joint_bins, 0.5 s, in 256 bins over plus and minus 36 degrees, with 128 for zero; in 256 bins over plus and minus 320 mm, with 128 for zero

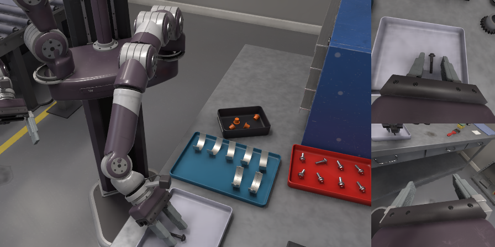R joints 76 5 50 132 -79 -61 146, 293 -325 1021, 86 11 -50, 33 -87 38, 94. L joints -32 73 11 48 119 -50 113, 645 5 907, 56 45 -70, 64 -77 1, 42. Torso joints 762. Camera 1119 -153 1668, -72 28 -64, 36 93 0

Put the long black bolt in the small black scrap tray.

128 128 128 128 128 128 128 255 128 129 128 127 128 128 128 6 128
